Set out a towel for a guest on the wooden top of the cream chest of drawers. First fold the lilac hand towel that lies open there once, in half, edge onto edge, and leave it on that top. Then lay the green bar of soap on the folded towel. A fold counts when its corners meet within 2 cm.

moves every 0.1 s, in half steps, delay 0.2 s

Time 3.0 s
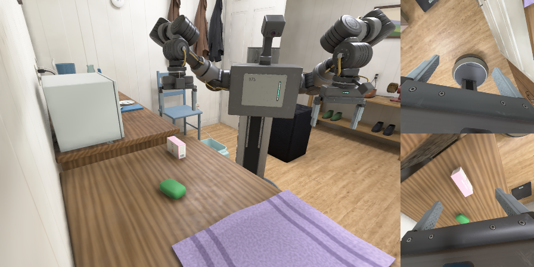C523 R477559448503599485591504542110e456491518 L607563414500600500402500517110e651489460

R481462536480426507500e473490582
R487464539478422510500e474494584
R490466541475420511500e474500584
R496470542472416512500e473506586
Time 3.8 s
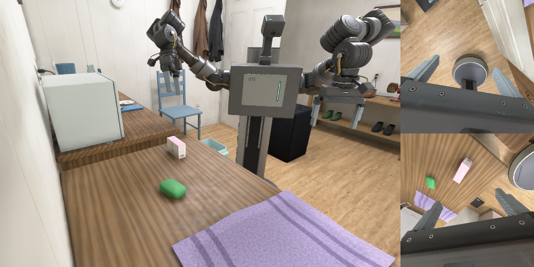C523 R474546463519591463502537593110e446491551 L607563414500600500402500517110e650489460

R527486541461412519500e475536571
R532488540458414520500e476540565
R538490538456416520500e478544557
R541490538455420522500e480548551
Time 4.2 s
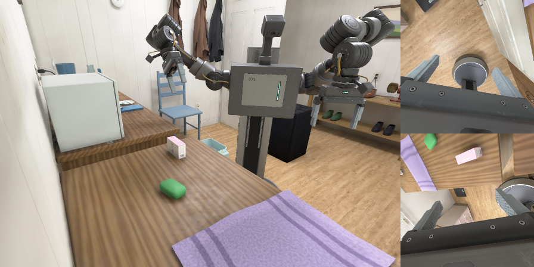C523 R479543471532583455446555563110e441498565 L607563414500600500402500517110e651489460

R543492537452422523500e481550544
R544492535452426523500e481548536
R545492533453430521500e484546528
R546492532454434519500e485546521
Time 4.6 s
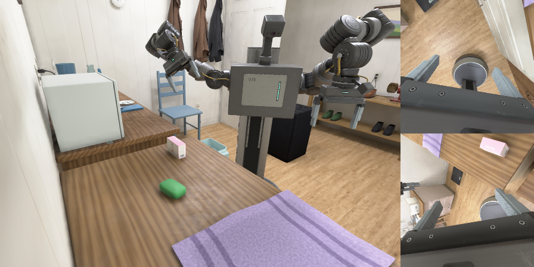C523 R487542479546574450417556506110e438507575 L607563414500600500402500517110e650489460

R544494528457440519500e487540518
R542496527458444517500e488538512
R539496525461450514500e488536509
R535496523465458512500e490532506
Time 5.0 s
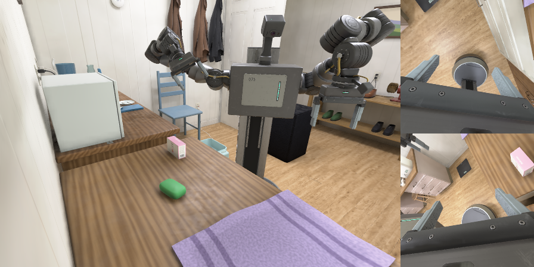C523 R496540485558565451419538455110e435516578 L607563414500600500402500517110e651489460

R530496520470464512500e491526504
R527496518473470510500e494522503
R520498514480478507500e495520501
R515498511485484505500e497512501
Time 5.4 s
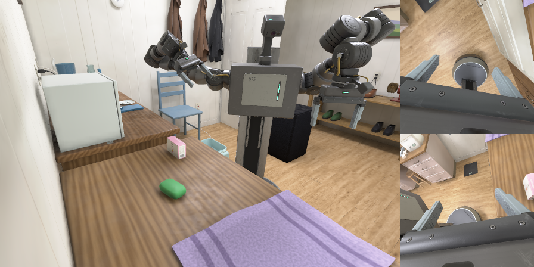C523 R503540489565560453432518429110e433521579 L607563414500600500402500517110e651489460

R508498507492490502500e498508499
R503500502
hold
hold
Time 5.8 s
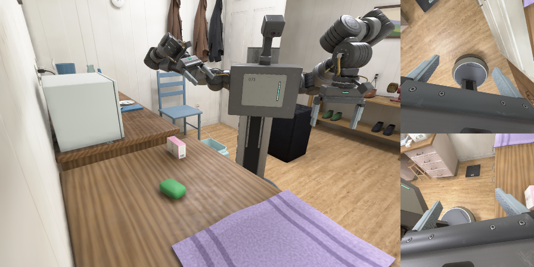C523 R505539490567558454438511423110e433523580 L607563414500600500402500517110e650489460

hold
R496498500494500494474
R492496498489500491500e481564493
R490496494485498486500e484568500
R487496479482498480500e495544516
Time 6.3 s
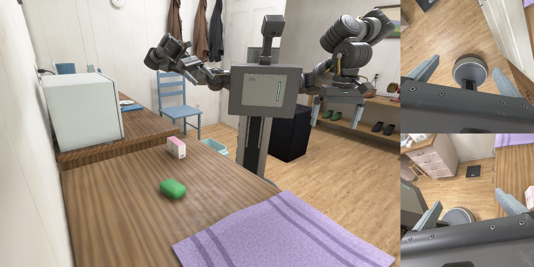C523 R504539490569556453438511422100e431530578 L608563414500600500402500517110e651489460

R487494460481498477500e497528510
R485498431490500482500e482546443
R485504408501500491500e472586358
R487512395510500499500
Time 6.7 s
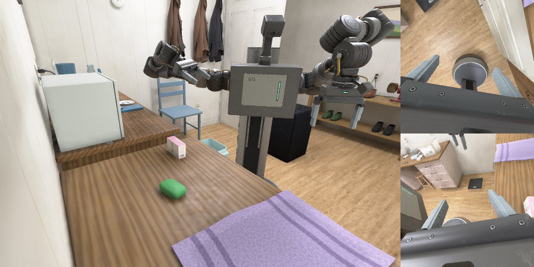C523 R501538485575540448440509421084e429538576 L607563414500600500402500517110e650489460

R491514397515498506500
R496516400516500512500
R498518404518500517500e526476360
R497524403519500518500e528448393
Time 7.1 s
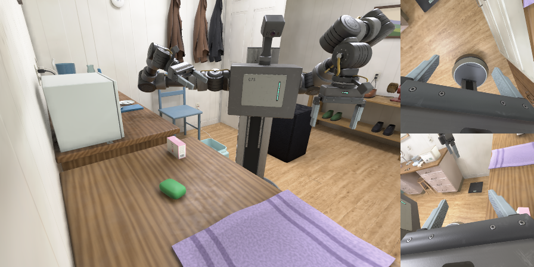C523 R498541464576543452441515421084e428552539 L607564414500600500402500517110e650489460

R490528402518502517500e532438414
R487532400516502516500e534432427
R486534401515504518500e537428433
R485536403513504517500e542430436
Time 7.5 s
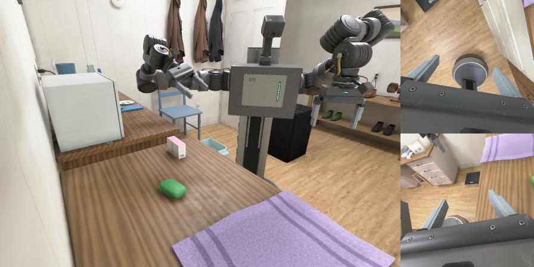C523 R498545445571556458440518422084e434541520 L607563414500600500402500517110e650489461

R484540405510504518500e545438438
R479546405507502516500e549442441
R477548408505502515500e552448443
R475550409504504514500e556462440
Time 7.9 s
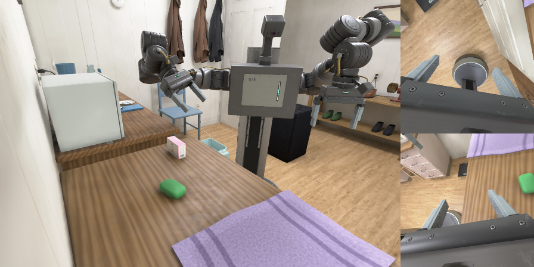C523 R495553425564568463437518424084e443528507 L607563414500600500402500517110e651489460

R474552410500504512500
R471556411498502511500
R469560415497502510500
R468562416492502509500
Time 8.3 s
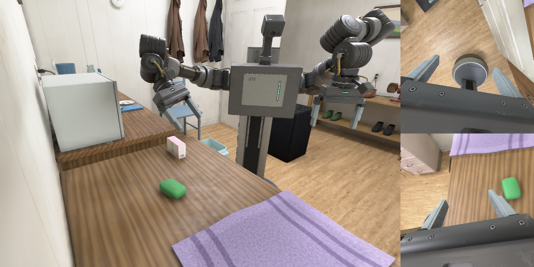C523 R490563407558574464435514425084e455523493 L607563414500600500402500517110e651489460

R469564419489502507500
R467562425488502505500
R466562431487502502500
R471554443487502502500
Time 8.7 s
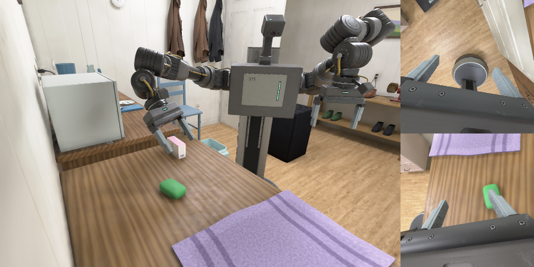C523 R484575391553575460434507425084e469527479 L607563414500600500402500517110e651489460

R477544456489502503500
R485524475
hold
R498500499498500499500
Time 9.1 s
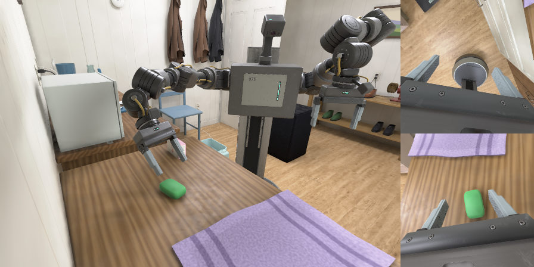C523 R479585381552573455434500425084e477536473 L607563414500600500402500517110e651489460

R500500500
hold
hold
R503526499510502511492
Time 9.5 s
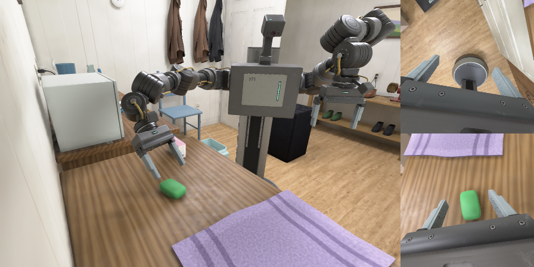C523 R478585380552572454434500425084e477536473 L607563414500600500402500517110e651489460

R504550500518502520500
R506564501515500518500
R502560501507500509500e515532490
R499552502
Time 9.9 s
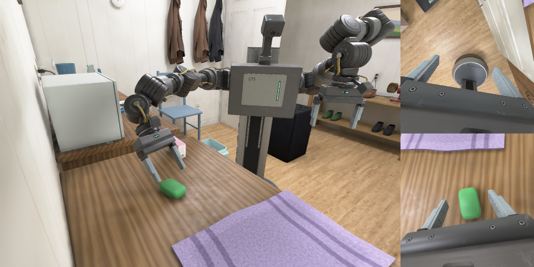C523 R479592380545579460433500426076e482539470 L607563414500600500402500517110e651489460

R497538501
R498520499
hold
R502500501
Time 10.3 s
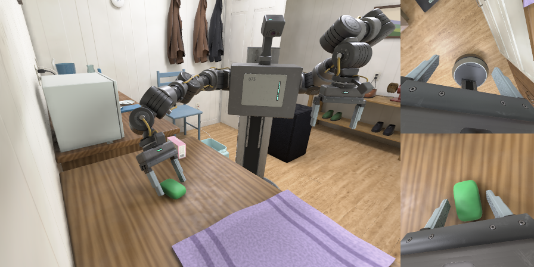C523 R478601380544581461433500425076e483544469 L607563414500600500402500517110e651489460

hold
hold
hold
R500500500499500502460
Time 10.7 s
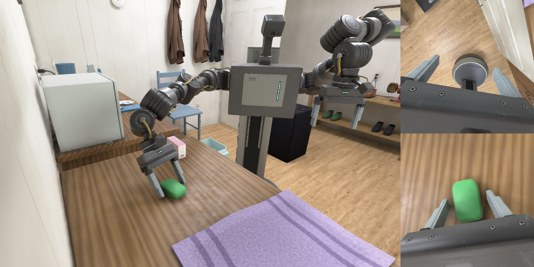C523 R479602380544581461433500425076e483544469 L607563414500600500402500517110e651489460

R500500500499500502460
R500498500500500500460
R500498500500500500460
R500500500500500500460
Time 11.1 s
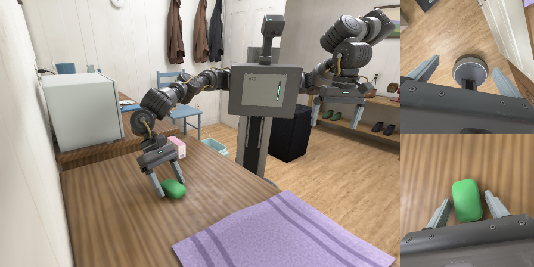C523 R479602380544581460433500426056e483544469 L607563414500600500402500517110e651489460

R500500500500500500490
R500500500502500501490
R500500500502500501490
hold
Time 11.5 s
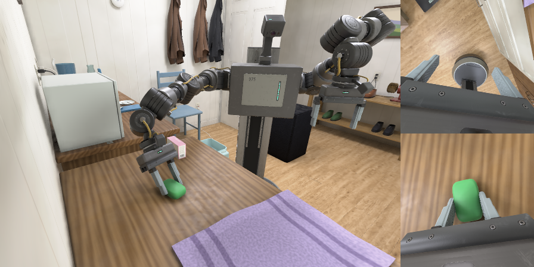C523 R479601380544581461433500425047e483544469 L607563414500600500402500517110e651489460

hold
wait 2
R496482523500502500500
R493468547
R493472572
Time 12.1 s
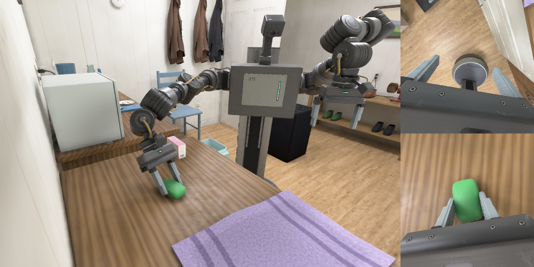C523 R478601381543581461433500426047e482543470 L607564414500600500402500517110e651489460

R491494583
R489512566
R493522540
R502520517501498498500
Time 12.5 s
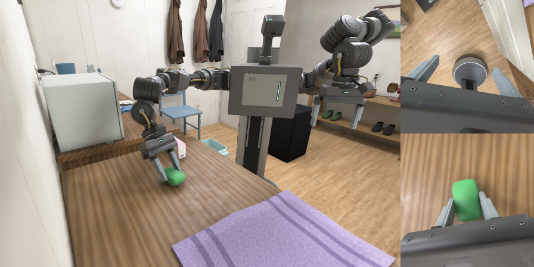C523 R476599395543581460432499426047e459540484 L607563414500600500402500517110e651489460

hold
hold
hold
hold
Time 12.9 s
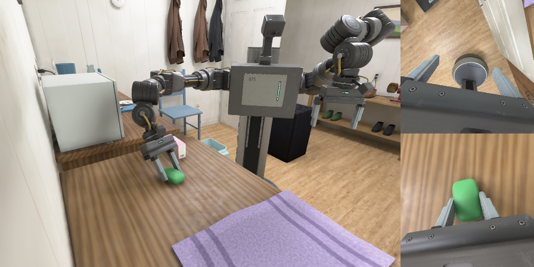C523 R477601397544581461433500426047e457541487 L607563414500600500402500517110e651489460

R500500500500500500533
hold
hold
hold
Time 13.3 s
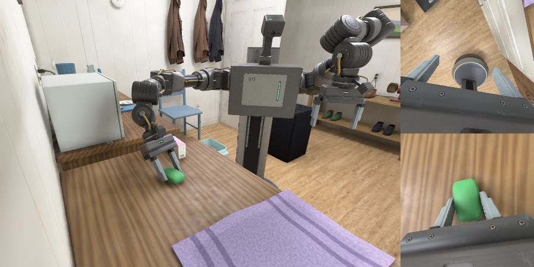C523 R476601397544581461433500426066e457541487 L607563414500600500402500517110e651489460

hold
hold
R495488504
R487470514
R479454520
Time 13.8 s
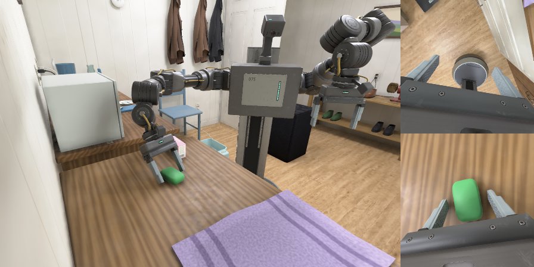C523 R476601397544581461433500426080e457541487 L607563414500600500402500517110e651489460

R478448522
R481460517
hold
R499496502
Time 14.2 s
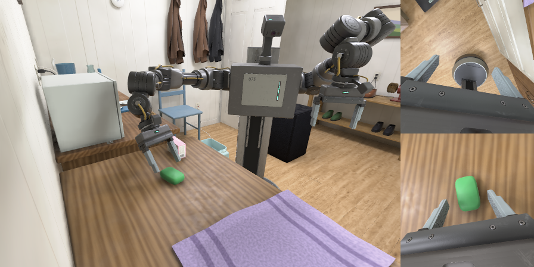C523 R472592401544581460433500426080e454536490 L607563414500600500402500517110e651489460

hold
hold
R518474485499504502520
R539452465497508501500
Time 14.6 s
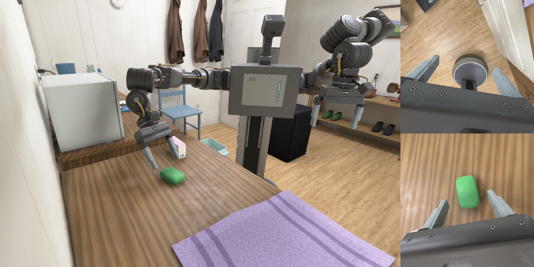C523 R472592401544581461433500426080e454536490 L607563414500600500402500517110e651489460

R570446439496518500500
R589460420494526499500
R603478407492532498500
R606492402489536496500
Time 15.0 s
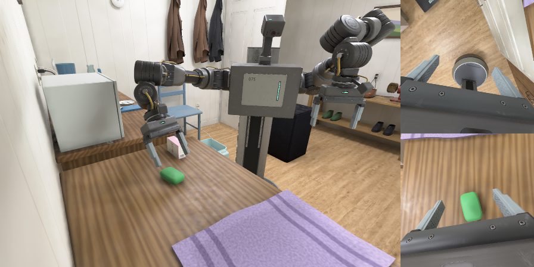C523 R484583391539580454425498433100e461532484 L607563414500600500402500517110e651489460

R609500401488538493500
R607502405486536492500
R606510407486534492500
R599520410486532492500
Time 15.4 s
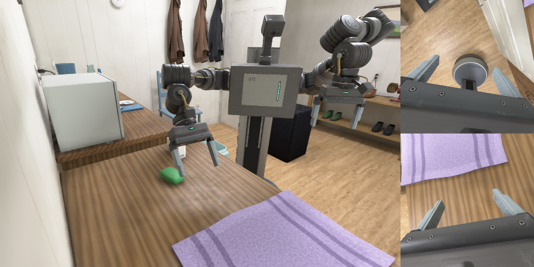C523 R505582371529575440411498454100e476535474 L607563414500600500402500517110e651489460

R586530421490524494500
R572534433491516495500
R553534450493512496500
R537530464495510497500
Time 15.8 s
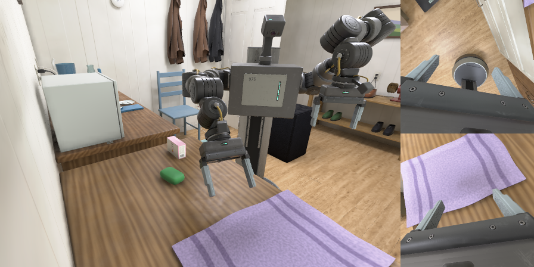C523 R522587355522569431405499469100e499541464 L607563414500600500402500517110e651489460

R519518479
R507508492497502501500
hold
hold
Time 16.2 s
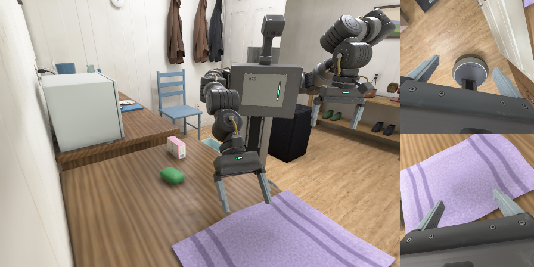C523 R528591350519567428404500474100e511544462 L608563414500600500402500517110e651489460

hold
R499516509502480501500
R494532518502462501500
R491540520500460500500
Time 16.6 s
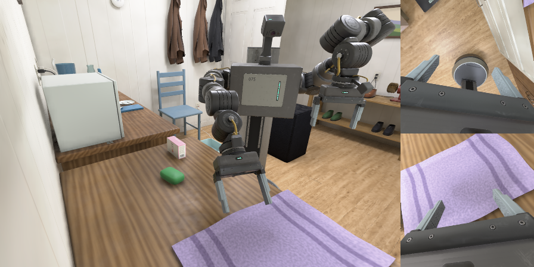C523 R528592350522567429405500470100e510544462 L607563414500600500402500517110e651489460

R491538516498470499500
R497534510
R500526504500494500500
R502514501
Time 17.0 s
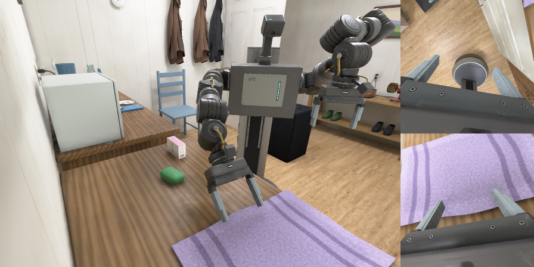C523 R526600354537567435413500450100e508549462 L607563414500600500402500517110e651489460

hold
hold
hold
R489510519e432506509
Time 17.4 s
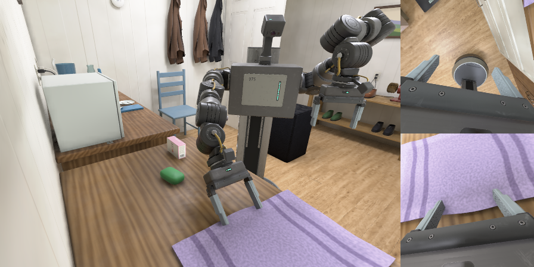C523 R526601354537567435414500450100e509550462 L607563414500600500402500517110e651489460

R476508537e377510523
R461506551
R457506554
R459506555
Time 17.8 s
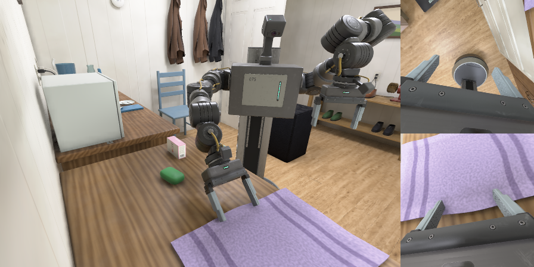C523 R523601359537566435414500450100e491551466 L607563414500600500402500517110e651489460

R460506556
R459506555
R459506555
R459506555
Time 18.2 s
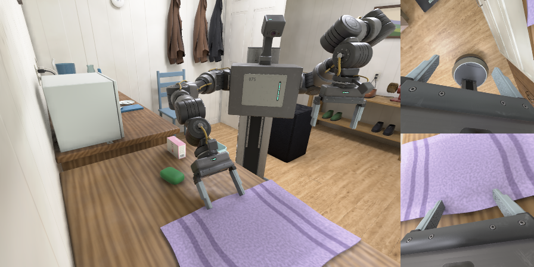C523 R515601370537566435414500450100e473554474 L608563414500600500402500517110e651489460

R460506553
R464506549
R470506540
R480506526
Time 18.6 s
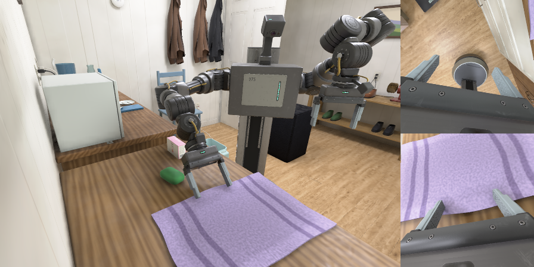C523 R508601380537566435414500450100e461555483 L607563414500600500402500517110e651489460

hold
hold
hold
R496472500502500501490
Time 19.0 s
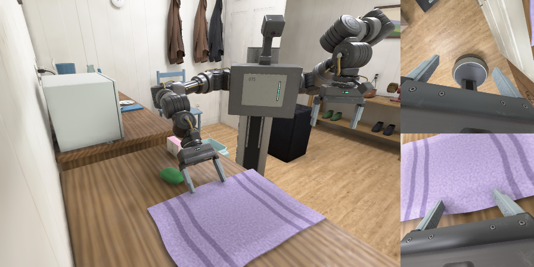C523 R506601383537566435414500450100e458556485 L607563414500600500402500517110e651489460

R485440494502502501490
R457420470500508500490
R428430449500516500464
R406458431497524501500
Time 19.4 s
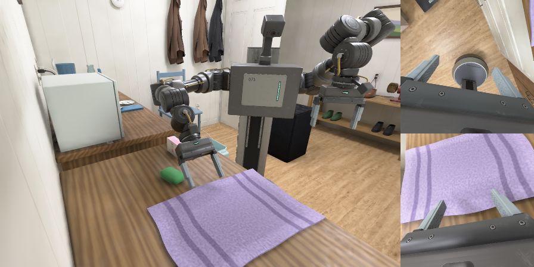C523 R502592381536567435413500451090e459550485 L607563414500600500402500517110e650489460

R397486423496528500500
R403508429497526498500
R415512439498520499500
R433514452497514501500
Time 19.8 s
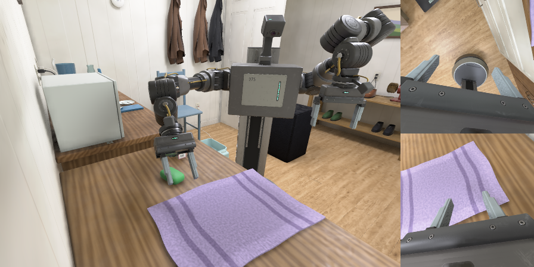C523 R483587367526565429406500466058e467545478 L607563414500600500402500517110e651489460

R451510464497510501500e586496453
R471504478497506501500
R487498490
R497500498499502502500
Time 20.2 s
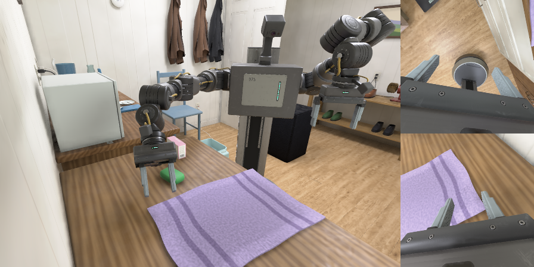C523 R472589359521564427404501473058e482543470 L607564414500600500402500517110e651489460

hold
hold
hold
R500500500
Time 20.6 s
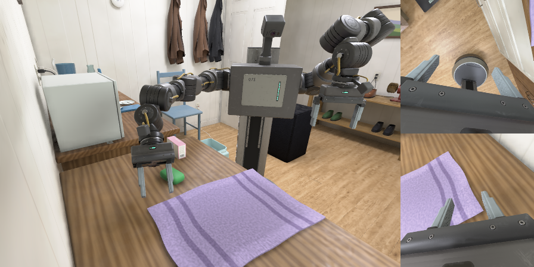C523 R472589359520564426403500474058e483544470 L607563414500600500402500517110e650489460

R500502500500500500480
R502520501500496500500
R504538500500494500500
R505548499500492500500
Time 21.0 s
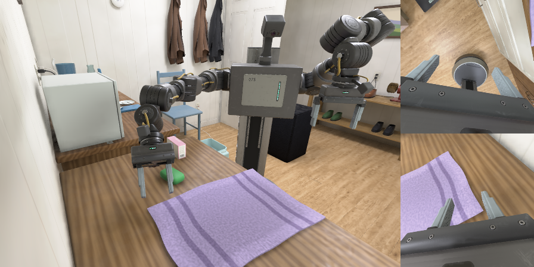C523 R472590359520564426404500473058e483544469 L607563414500600500402500517110e650489460

R504544498500494500500e503528499
R503538499e497524501
R499526502e494516503
R499514502
